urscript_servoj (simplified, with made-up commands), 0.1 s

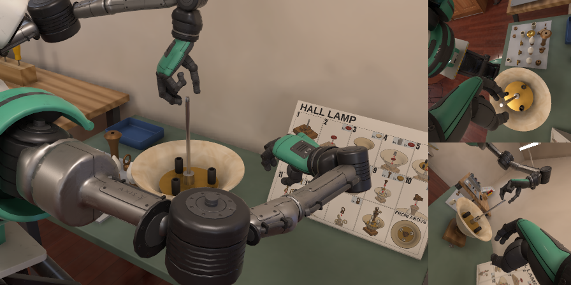R joints 83 83 -82 85 160 -70 -108, 491 -340 993, 35 47 -81, 0 87 50, 28, tips 15 25 124, 24 68 125, 6 69 125, -10 40 66, -21 39 60. L joints 116 0 -89 62 113 -110 -149, 492 -66 1087, 34 -24 -91, 75 -51 42, 32, tips 15 -24 124, 25 -70 125, 6 -71 125, -10 -41 62, -21 -39 57. Torso joints 238. Base. Camera -201 -813 1504, 64 61 -47, 69 -72 1
right: servoj([1.4479, 1.4518, -1.4343, 1.4911, 2.7868, -1.2139, -1.8922])
right: rq_move(180)
right: set_thumb([0.015, 0.025, 0.124])
right: set_index([0.024, 0.068, 0.125])
right: set_middle([0.006, 0.069, 0.125])
right: set_ring([-0.010, 0.040, 0.066])
right: set_little([-0.021, 0.039, 0.060])
left: servoj([2.0255, -0.0042, -1.5608, 1.0798, 1.9636, -1.9133, -2.6091])
left: rq_move(170)
left: set_thumb([0.015, -0.024, 0.124])
left: set_index([0.025, -0.070, 0.125])
left: set_middle([0.006, -0.071, 0.125])
left: set_ring([-0.010, -0.041, 0.062])
left: set_little([-0.021, -0.039, 0.057])
set_torso([0.238])
set_base([0.000, 0.000, 0.0000])

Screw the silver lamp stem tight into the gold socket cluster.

right: servoj([1.4449, 1.4473, -1.4361, 1.4852, 2.7876, -1.2144, -1.8950])
right: rq_move(179)
right: set_index([0.024, 0.067, 0.125])
left: servoj([2.0627, -0.0394, -1.5644, 0.9876, 2.0235, -1.9459, -2.4450])
left: rq_move(140)
left: set_thumb([0.015, -0.018, 0.125])
left: set_index([0.025, -0.075, 0.125])
left: set_middle([0.006, -0.076, 0.126])
left: set_ring([-0.010, -0.041, 0.064])
left: set_little([-0.021, -0.039, 0.059])
set_base([0.000, 0.000, -0.0001])
